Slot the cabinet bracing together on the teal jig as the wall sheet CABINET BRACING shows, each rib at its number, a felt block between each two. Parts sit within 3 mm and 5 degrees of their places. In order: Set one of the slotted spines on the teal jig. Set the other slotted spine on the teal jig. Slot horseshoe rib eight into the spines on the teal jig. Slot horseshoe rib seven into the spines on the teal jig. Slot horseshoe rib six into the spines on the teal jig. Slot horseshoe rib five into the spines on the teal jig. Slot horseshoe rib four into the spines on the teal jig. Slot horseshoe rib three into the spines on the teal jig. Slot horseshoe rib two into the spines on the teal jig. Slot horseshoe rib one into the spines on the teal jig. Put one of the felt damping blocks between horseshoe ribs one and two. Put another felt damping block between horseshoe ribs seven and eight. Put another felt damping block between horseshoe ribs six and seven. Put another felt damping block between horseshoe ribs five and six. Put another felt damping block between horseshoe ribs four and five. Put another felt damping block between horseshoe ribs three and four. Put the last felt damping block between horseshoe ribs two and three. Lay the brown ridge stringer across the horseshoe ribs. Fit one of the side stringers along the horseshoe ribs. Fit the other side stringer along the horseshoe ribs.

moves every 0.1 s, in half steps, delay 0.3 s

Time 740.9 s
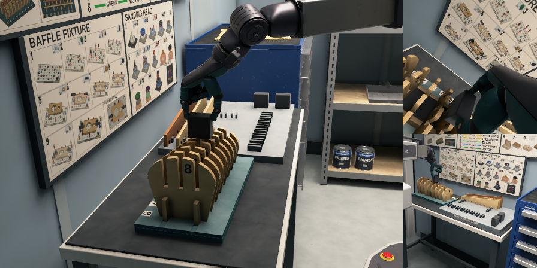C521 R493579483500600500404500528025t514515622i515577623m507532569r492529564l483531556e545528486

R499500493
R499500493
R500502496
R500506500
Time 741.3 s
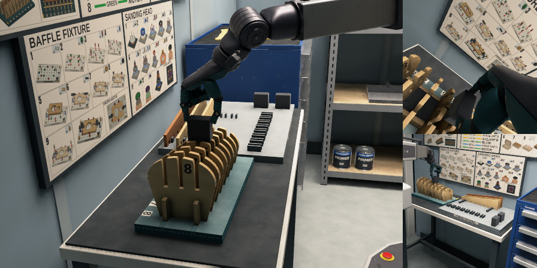C521 R493581482500600500404500528025t514515622i515577623m507532569r492529564l483531556e545529484

R501508503
R501510503
R501510503
R499508502
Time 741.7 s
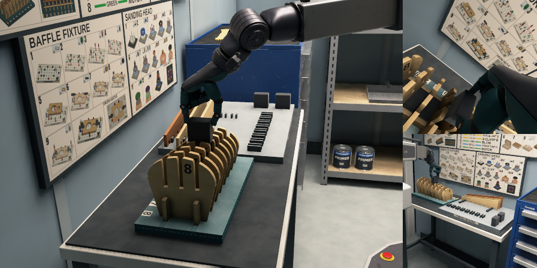C521 R493582481500600500404500528025t514515622i515577623m507532569r492529564l483531556e545530484

hold
hold
hold
R499506502
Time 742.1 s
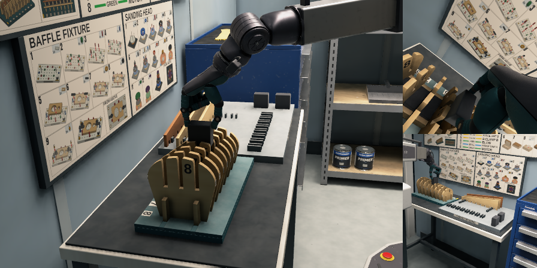C521 R493583481500600500404500528025t514515622i515577623m507532569r492529564l483531556e545531484

R499514502
R499522502
R499526502
R499532502
R500538504
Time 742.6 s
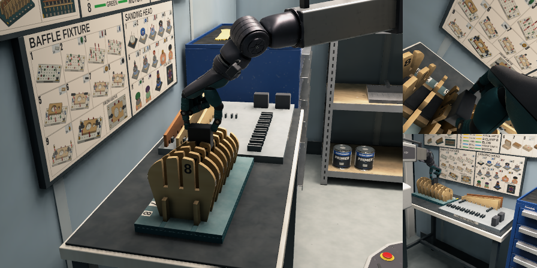C521 R493586481500600500404500528025t514515622i515577623m507532569r492529564l483531556e545534484

R498542504
R497538503
R497534503
R499526502
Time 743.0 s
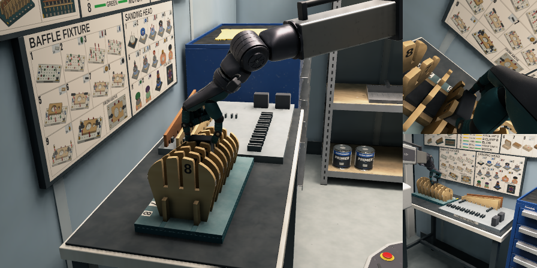C521 R493595481500600500404500528025t514515622i515577623m507532569r492529564l483531556e545541484

R499518502
R497514501
hold
hold
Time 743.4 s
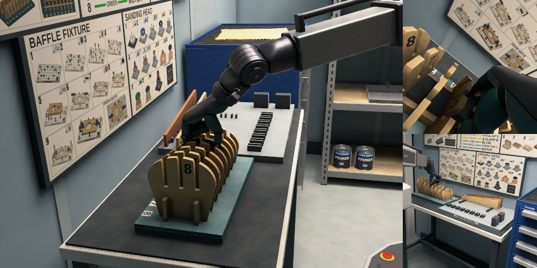C521 R493601481500600500404500528025t514515622i515577623m507532569r492529564l483531556e544546484

hold
Rt501507499i501491500r500500499
Rt501500500i500501500r500500501l500500501
Rt500499500r499500500l499500500
Rr500500499l501500500
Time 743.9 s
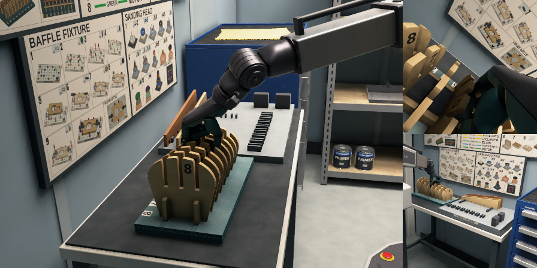C521 R493602481500600500404500528026t514514622i515578623m507532569r492529564l483531556e544547484

Rt499499500i500499500r500500499l501500500
Rt500499500i500501500
Rt500495500i500505500m500500501r500500501l500500501
Rt500491499i500509499m500501508r500501505l500499505
